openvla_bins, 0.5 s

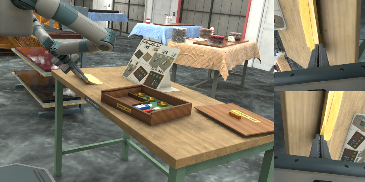R -322 -74 1914, 53 65 55, 68 -71 18, 2. L -416 -130 2073, 53 65 55, -67 71 -19, 2. Base. Camera 526, 9 -96 -28

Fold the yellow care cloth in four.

127 129 127 130 129 126 0 126 129 127 129 129 126 0 128 128 128
